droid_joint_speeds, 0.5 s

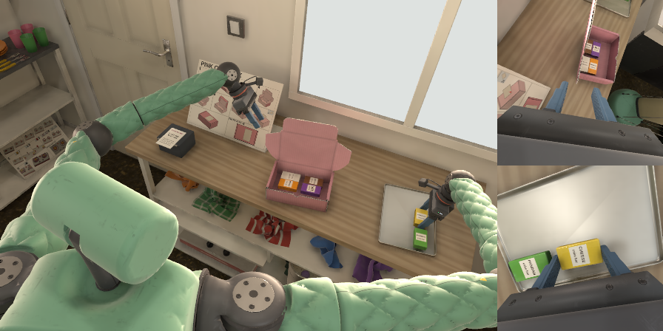R joints 79 82 -98 77 109 -69 -85, 671 -808 23, 7 25 -97, 96 -27 0, 74. L joints 83 11 -77 68 105 -77 -46, 896 -193 242, -16 -53 -83, -98 19 7, 45. Torso joints 718. Base. Camera -230 -281 1136, 70 8 -71, 10 -99 -1

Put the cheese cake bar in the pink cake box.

[0.11, 0.07, 0.13, 0.21, -0.11, -0.16, 0.28, 0.38, 0.00, 0.00, 0.00, 0.01, 0.00, 0.00, 0.00, 0.59, 0.000, 0.000, 0.000, 0.000]
